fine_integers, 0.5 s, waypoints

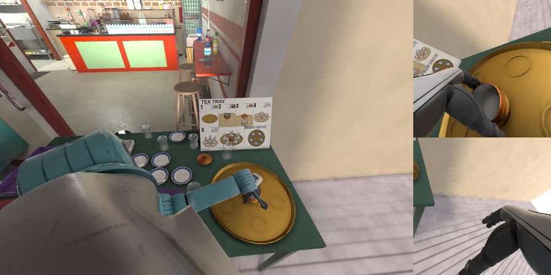R 383 -277 211, 0 0 -100, 100 0 0, 96, tips 15 -12 123, 21 106 124, 4 106 125. L 452 213 41, 0 0 -100, -98 -22 0, 96, tips 15 11 123, 21 -104 124, 4 -104 125. Base. Head 52 42. Camera 85 66 673, 46 59 -67, 79 -62 0
38289,-27665,21066,-22207,-22221,2,9600,1503,-1191,12311,2122,10562,12426,404,10615,12531,45160,21261,4095,-24526,19608,-13,9600,1532,1052,12345,2136,-10409,12437,417,-10446,12541,0,0,0,9077,7333

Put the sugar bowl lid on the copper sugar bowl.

38287,-27667,21068,-22208,-22221,2,9600,1501,-1189,12311,2123,10560,12426,403,10614,12531,45080,21767,11225,-24560,19554,-9,9600,1539,966,12391,2133,-10322,12483,420,-10359,12539,0,-4,1,9072,7332
